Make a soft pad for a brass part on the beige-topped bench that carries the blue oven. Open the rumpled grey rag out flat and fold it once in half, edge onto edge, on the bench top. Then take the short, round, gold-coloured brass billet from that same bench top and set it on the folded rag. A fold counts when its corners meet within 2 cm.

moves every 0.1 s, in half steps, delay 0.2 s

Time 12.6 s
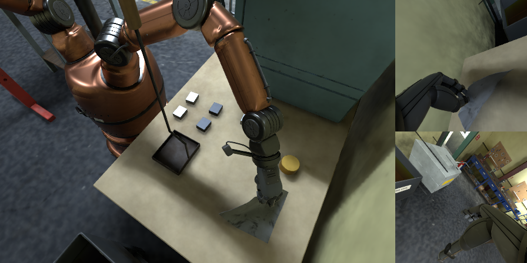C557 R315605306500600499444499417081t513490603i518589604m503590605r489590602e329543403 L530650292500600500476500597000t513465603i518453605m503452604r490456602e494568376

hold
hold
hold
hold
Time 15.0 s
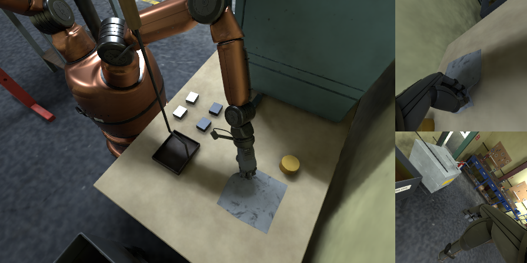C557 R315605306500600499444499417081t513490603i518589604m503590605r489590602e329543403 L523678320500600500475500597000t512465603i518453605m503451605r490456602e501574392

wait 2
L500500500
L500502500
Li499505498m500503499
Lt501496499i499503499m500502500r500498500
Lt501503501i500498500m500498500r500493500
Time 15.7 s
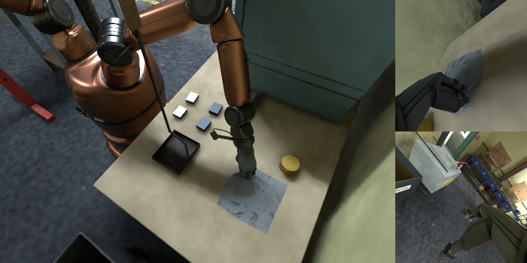C557 R315605306500600499444499417081t513490603i518589604m503590605r489590602e329543403 L523678320500600500475500597000t512465603i518453605m503451605r490456602e501574391

Lt501508502i500495501m500496501r500492500
Lt501509502i500495501r500493500
Lt500508501i500495500m500496500
Lt500506500i500496500m500497500
Li500496500m500497500
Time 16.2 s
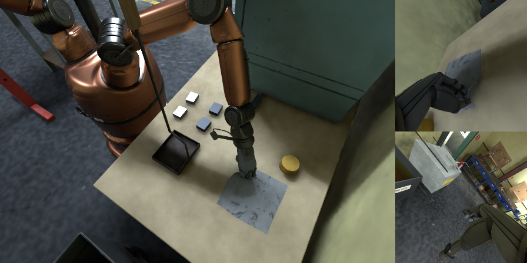C557 R315605306500600499444499417081t513490603i518589604m503590605r489590602e329543403 L523678320500600500475500597008t513470604i518450605m503449605r490449602e501574391

Lt500507500i500497500m500497500r500497500
Li500497500
Lt500508500i500495500m500495500r500495500
Lt500506501i500495501
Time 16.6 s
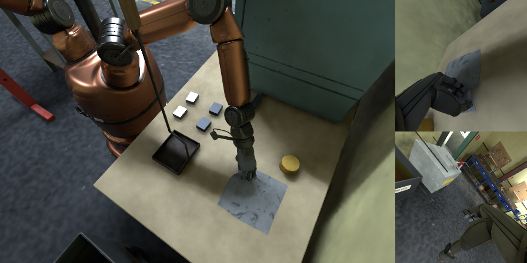C557 R315605306500600499444499417081t513490603i518589604m503590605r489590602e329543403 L523678320500600500475500597018t513476604i518446605m503446605r490447602e501574391

Lt500508500i500493500m500494500r500495500
Li500494500
Lt500507500i500492500m500496500r500495500
Lt500506500i500493500
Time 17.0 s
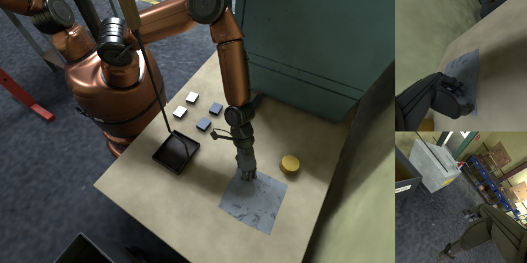C557 R315605306500600499444499417081t513490603i518589604m503590605r489590602e329543403 L523678320500600500475500597029t513483604i518441605m503441605r490442602e501574391

hold
hold
Lt500496500i500501500r500504500
Lt501489499i500505500m500502500
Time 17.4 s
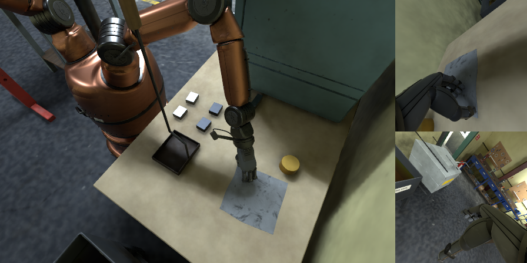C557 R315605306500600499444499417081t513490603i518589604m503590605r489590602e329543403 L523678320500600500475500597040t512488604i518434605m503437605r490437602e501574391

Lt501484498i500508499m500503499
hold
Lt500494499m500502500r500502500
L500484500t500500501i500501500r500501500
L500464500500502500500t499507502i500497501m500498501r500497500
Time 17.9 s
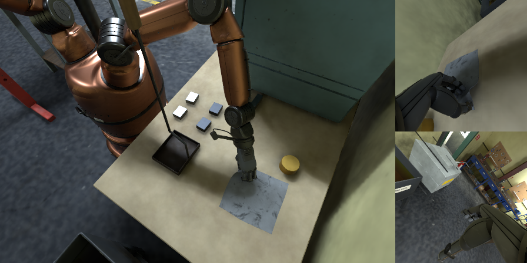C557 R315605306500600499444499417081t513490603i518589604m503590605r489590602e329543403 L523678320500600500475500597022t513475603i518441604m503440604r490441602e501574391

L505456496500512500500t499512502i500494501m500495501r500493500
L514462491500524500500t500509501i500496501m500496501r500495500
L520474490500530500500t500508500i500495500m500496500r500495500
L523482489500532500500t500504500i500498500m500498500r500498500
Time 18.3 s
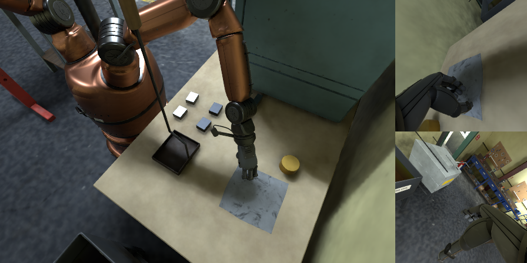C557 R315605306500600499444499417081t513490603i518589604m503590605r489590602e329543403 L524672320500600500479500598028t513479604i518439605m503439605r490439602e500571394

L523488489500534500500t500504500i500497500m500497500r500497500
L523488489498534499500t500503500i500497500m500497500r500497500
L521488488498532499500
L521488488500532500500t500503500i500498500m500498500r500498500
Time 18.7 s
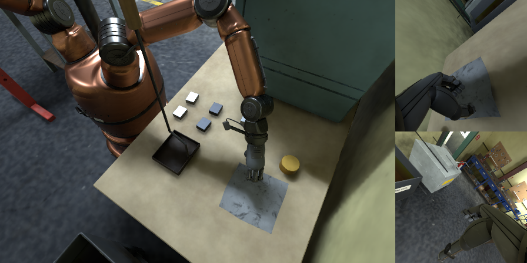C557 R315605306500600499444499417081t513490603i518589604m503590605r489590602e329543403 L528668317500600501503499600039t512486604i518435605m503435605r490434602e504581400

L521490488500534500500t500502500
L519490487500534500500t500502500i500498500m500498500r500498500
L519490487500532500500
L521490488500532500500i500499500
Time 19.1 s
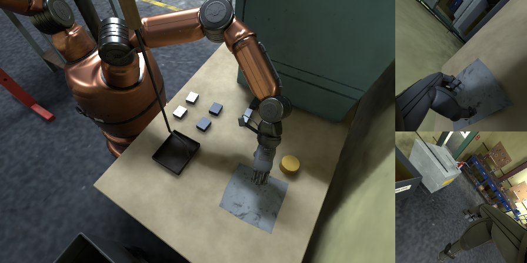C557 R315605306500600499444499417081t513490603i518589604m503590605r489590602e329543403 L533666315500600500527500596045t512489604i518432605m503432605r490432602e506591399

L513492492500522500500
hold
hold
hold
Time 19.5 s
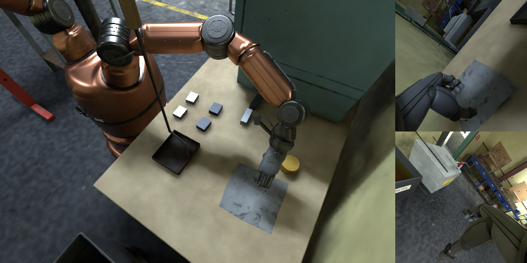C557 R315605306500600499444499417081t513490603i518589604m503590605r489590602e329543403 L537664313499600500548500588047t512490604i518431605m503431605r490430602e506598391

L486508472
L471518444
L466522431501502498500
L468520432
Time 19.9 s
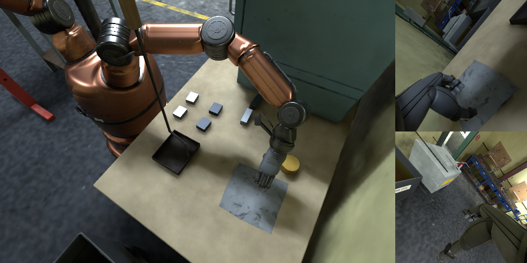C557 R315605306500600499444499417081t513490603i518589604m503590605r489590602e329543403 L534665309499600500548500588047t512490604i518431605m503431605r490430602e505599386

L467520434
L467522437
L471526444
L479532458
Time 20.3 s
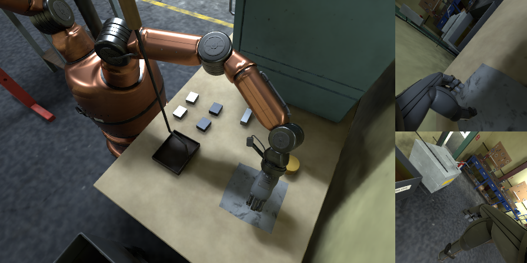C557 R315605306500600499444499417081t513490603i518589604m503590605r489590602e329543403 L527670294500600501549499587047t512490604i518431605m503431605r490430602e502604374

L489534477500500500500
L496532492
L500518500
L500506500
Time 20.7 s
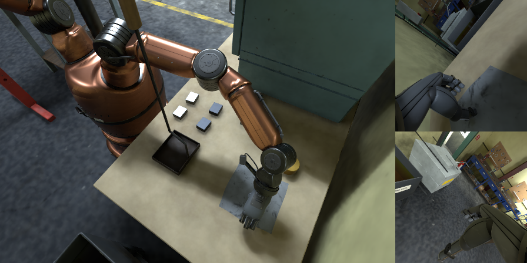C557 R315605306500600499444499417081t513490603i518589604m503590605r489590602e329543403 L524677286500600501549499587047t512490604i518431605m503431605r490430602e499610368

hold
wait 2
L500502500
hold
L500504500
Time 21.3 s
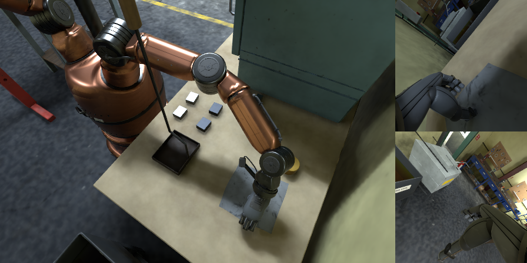C557 R315605306500600499444499417081t513490603i518589604m503590605r489590602e329543403 L524678286500600501549499587048t513491604i518431605m503431605r490430602e499610367

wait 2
Lt500496500i500502500m500501500r500506500
Lt500492500i500504500m500502500
Lt501488499i500506500m500503500
Lt501486499i500507500m500504500r500503500
Lt501487498i500507499m500505499r500503500
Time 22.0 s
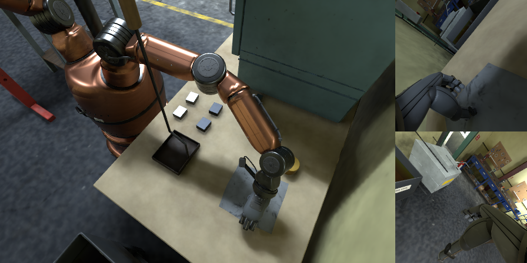C557 R315605306500600499444499417081t513490603i518589604m503590605r489590602e329543403 L524678286501600501549499587043t513488604i518433605m503432605r490435602e499610367

L499504502t500492499i500506499m500505499r500504500
L500504503t500494499i500506499m500505499r500505500
Lt500499500i500503500m500504500r500505500
L500504500t500501501r500504500
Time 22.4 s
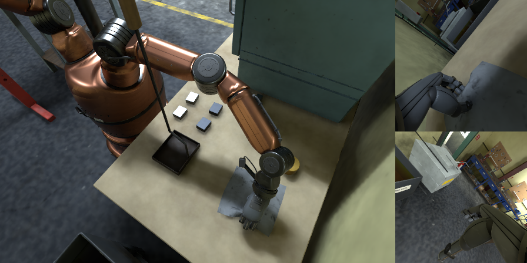C557 R315605306500600499444499417081t513490603i518589604m503590605r489590602e329543403 L524678286500600501549499587023t513475603i518440604m503437604r490439602e499610367

Lt500503501r500503500
Lm500501501r500503500
Lt499503501
Lt499504501i500499501r500501500
L500506503t499505501r500498500
Lt500501501r500501500
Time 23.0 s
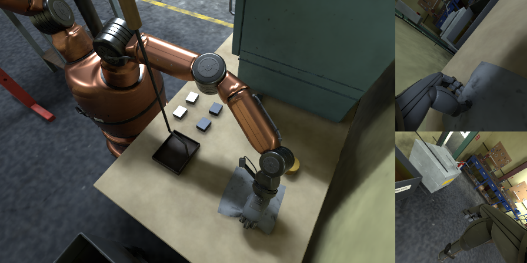C557 R315605306500600499444499417081t513490603i518589604m503590605r489590602e329543403 L524678286500600501549499587020t513474603i518443604m503441605r490445602e499610367

Lt500496500i500502500m500502500
L502506501t501491498i500505499m500503499
Lt501489497i500506498m500504499
L500504500i500506499m500504499r500502500
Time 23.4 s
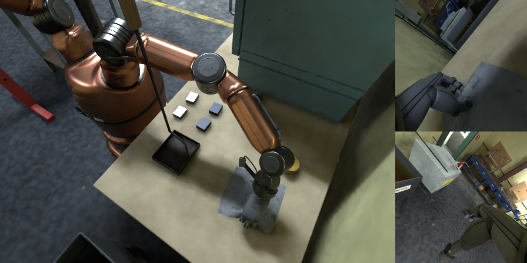C557 R315605306500600499444499417081t513490603i518589604m503590605r489590602e329543403 L524678286500600501549499587019t513474604i518442605m503442605r490446602e499610367

L500504503
hold
Lt500498500i500502500m500502500r500502500
Lt500498500i500503499
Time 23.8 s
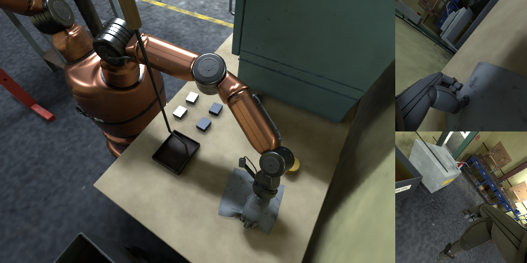C557 R315605306500600499444499417081t513490603i518589604m503590605r489590602e329543403 L524679286500600501549499587005t514465601i518448604m503446604r490448602e499611367

L502506501t500498500
Lt500498500m500502500r500502500
Li500502500
L500504503t500497499i500503500
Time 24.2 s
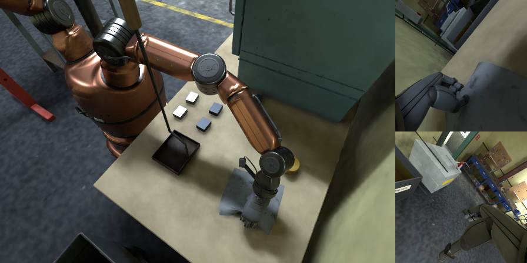C557 R315605306500600499444499417081t513490603i518589604m503590605r489590602e329543403 L524679286500600500549499587002t514464601i518450604m504448604r490449602e499611367

Lm500501500
L500506503t500497499r500501500
Li500504499m500501500
Lt500496499r500501500
Lm500501500r500501500
hold
Lm500501500r500502500
hold
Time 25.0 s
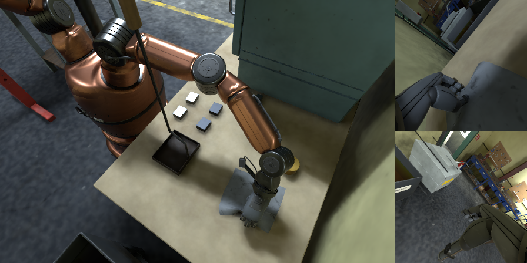C557 R315605306500600499444499417081t513490603i518589604m503590605r489590602e329543403 L524679286500600500549500587000t514463602i518450604m504450604r490452602e499611367

Lt500496499m500502500
Li499505499
hold
L500500503t500495498
L504488505r500501500
L506474509500498500500t500494498i500506498m500502499
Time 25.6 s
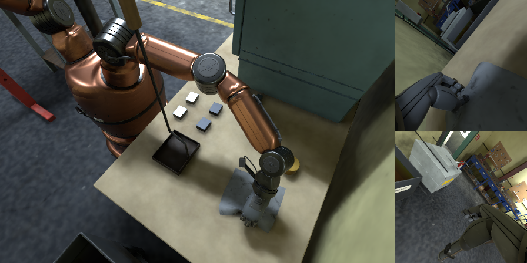C557 R315605306500600499444499417081t513490603i518589604m503590605r489590602e329543403 L523678286500600500549500587000t514463602i517450605m503451605r490453602e499611367

L508466516
L511472523
L514480528r500501500
L515486531
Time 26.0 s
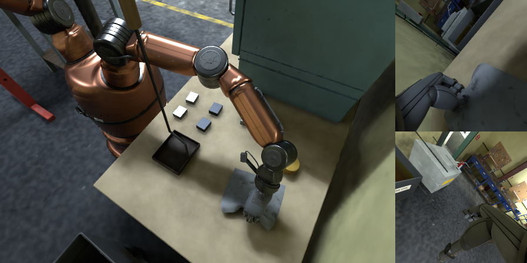C557 R315605306500600499444499417081t513490603i518589604m503590605r489590602e329543403 L525673289500600501548499588000t514463602i517450605m503451604r490454602e501607370

L517490532
L514492528
hold
L502498504
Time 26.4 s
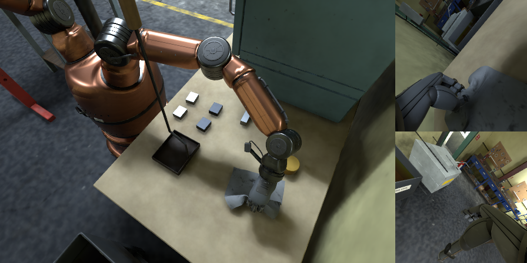C557 R315605306500600499444499417081t513490603i518589604m503590605r489590602e329543403 L528671295500600501548499588000t514463602i517450605m503451604r490454603e503604376

hold
hold
hold
hold
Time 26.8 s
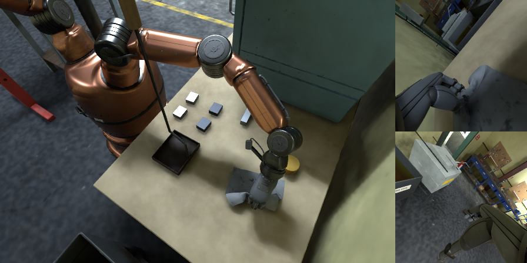C557 R315605306500600499444499417081t513490603i518589604m503590605r489590602e329543403 L529670296500600501548499588000t514463602i517450605m503451604r490454602e503604378

hold
hold
hold
hold
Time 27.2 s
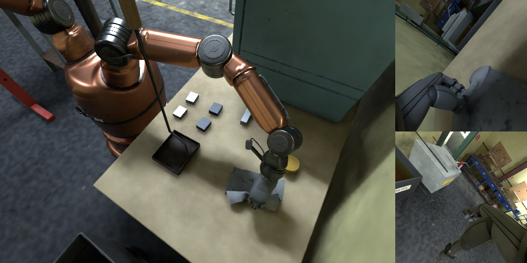C557 R315605306500600499444499417081t513490603i518589604m503590605r489590602e329543403 L529671296500600501548499588000t513463602i517450605m503451604r490454602e503604378

hold
hold
hold
hold
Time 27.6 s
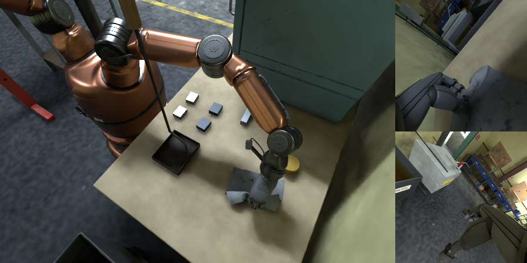C557 R315605306500600499444499417081t513490603i518589604m503590605r489590602e329543403 L529671296500600501548499588000t513463602i517450605m503451604r490454602e503604378

hold
L508502513500494500500
L514504528500490500500
L515504533500488500500
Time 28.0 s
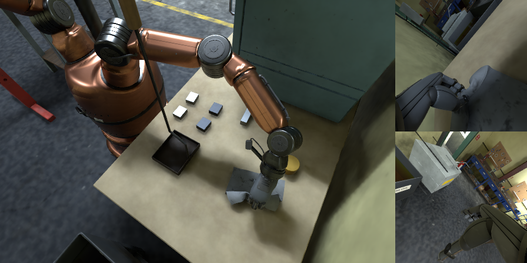C557 R315605306500600499444499417081t513490603i518589604m503590605r489590602e329543403 L529671296500600501548500588000t513463602i517450605m503451604r490454602e503604378

L515504531499488502500
L513508529500488500500
L512512528500490500500
L510512527500492500500
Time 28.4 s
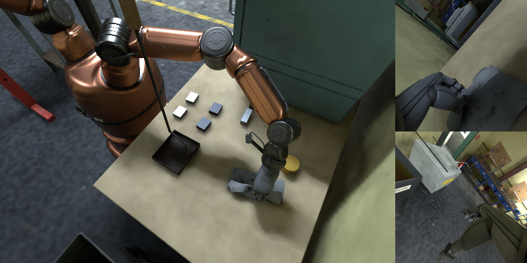C557 R315605306500600499444499417081t513490603i518589604m503590605r489590602e329543403 L532672303500600500539500592000t513463602i517450605m503452604r490454602e505602384

L508512526500494500500
L508514523
L506514519
L505508511
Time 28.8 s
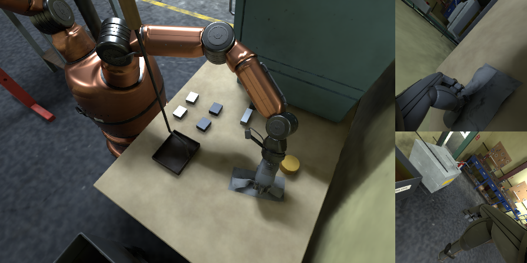C557 R315605306500600499444499417081t513490603i518589604m503590605r489590602e329543403 L534675309500600500534500594000t513463602i517450605m503452604r490454602e506602390

hold
hold
hold
L500500503500498500500
L501500508500496500500t500498499i500503499m500499500r500498500
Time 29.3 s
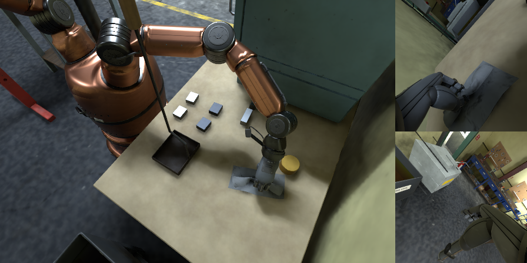C557 R315605306500600499444499417081t513490603i518589604m503590605r489590602e329543403 L535676311500600500534500594000t513463602i517450605m503452604r490454602e506603392

L503498510500496500500t499506501i500499500m500496501r500494500
L503498510t499513502i500494501m500493501r500490500
L503498510500496500500t499515502i500492501m500493501r500490500
L502498511t500510501
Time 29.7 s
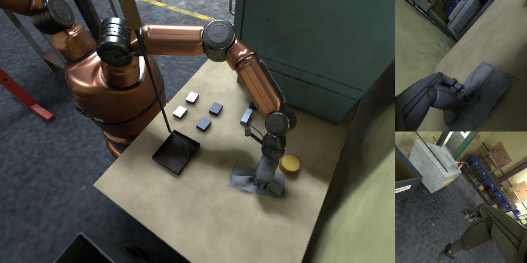C557 R315605306500600499444499417081t513490603i518589604m503590605r489590602e329543403 L535676312500600500532500595003t513466603i517450604m503449605r490451602e507602393

L503496510500496500500t500508500i500494500m500495500r500494500
L503496510m500496500
L503488507500498500500t500505500i500496500m500495500r500496500
L500476503
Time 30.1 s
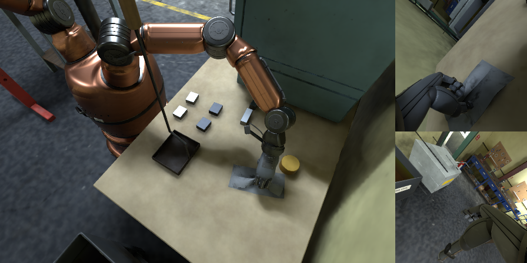C557 R315605306500600499444499417081t513490603i518589604m503590605r489590602e329543403 L536676314500600500529500596025t512479604i517442605m503442605r490441602e507601395

L498468499
L498466499i500499500
L500478500
L500492500
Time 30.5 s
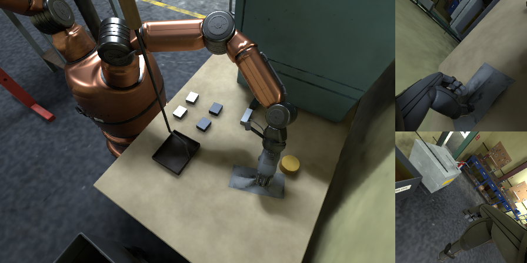C557 R315605306500600499444499417081t513490603i518589604m503590605r489590602e329543403 L536671315500600500529500596032t512483604i517439605m503438605r490438603e507598397

hold
hold
L491510489500496500500
L485522479500494500500
L489528487500494500500
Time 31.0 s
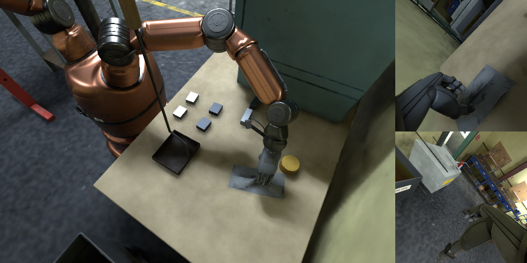C557 R315605306500600499444499417081t513490603i518589604m503590605r489590602e329543403 L536669314500600500528500596032t512483604i518438605m503438605r490438603e507596397

L498526503
L503514517
L505504524
L505500524
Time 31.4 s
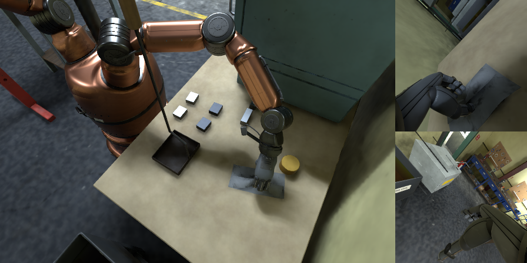C557 R315605306500600499444499417081t513490603i518589604m503590605r489590602e329543403 L534675313500600500525500597032t512483604i518438605m503438605r490438603e507598396

L507500525
L506502522
L506502522
L506504519
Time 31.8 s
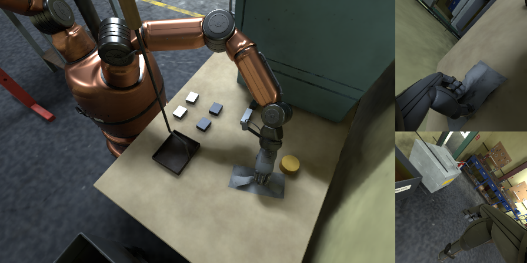C557 R315605306500600499444499417081t513490603i518589604m503590605r489590602e329543403 L536675318500600500525500597032t512483604i518438605m503438605r490438603e507598400

L504506515
L503504510
hold
hold
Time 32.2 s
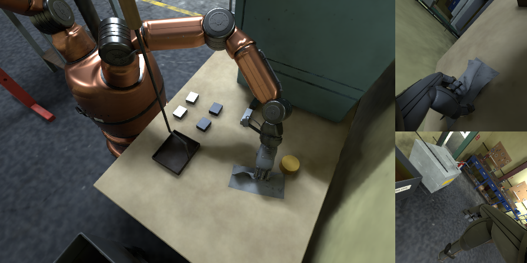C557 R315605306500600499444499417081t513490603i518589604m503590605r489590602e329543403 L536676322500600500525500597032t512483604i518438605m503438605r490438603e507599403

hold
hold
hold
L500488500
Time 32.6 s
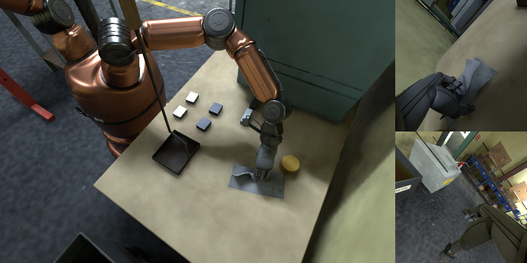C557 R315605306500600499444499417081t513490603i518589604m503590605r489590602e329543403 L537676322500600500525500597032t512483604i518438605m503438605r490438603e507599403

L498478499
L495474496
L493472493
L494470488
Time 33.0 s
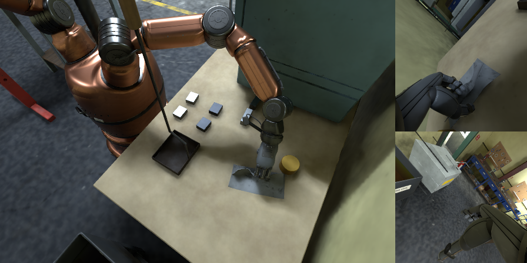C557 R315605306500600499444499417081t513490603i518589604m503590605r489590602e329543403 L536673322500600500525500597032t512483604i518438605m503438605r490438603e507597403

L492472487
L493482490
hold
hold
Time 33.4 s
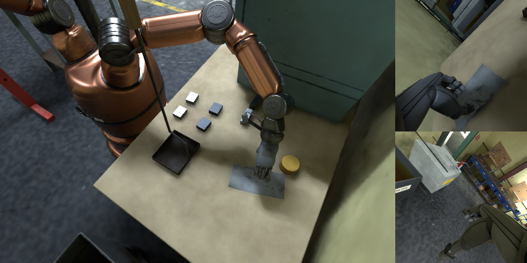C557 R315605306500600499444499417081t513490603i518589604m503590605r489590602e329543403 L535667319500600500525500597032t512483604i518438605m503438605r490438603e506593402

hold
L525486506497486500500t500512500i500488500m500488500r500488500
L552474510497472500500t500506500i500494500m500494500r500494500
L565474513497464500500t500516500i500485500m500485500r500486500
L563482511497464500500t500507501i500495500m500497500r500496499
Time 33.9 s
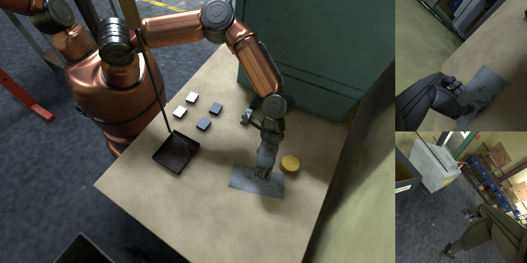C557 R315605306500600499444499417081t513490603i518589604m503590605r489590602e329543403 L537666319500600500521500598037t512485604i518436606m503436606r490436603e506592403

L563492511496464499500t500514500i500487500m500486500r500486499
L563500511496464499500t500505500i500494500m500494500r500494499
L565504513496464499500t500512498i500490499m500486499r500486500
L559502511496466499500i500492498
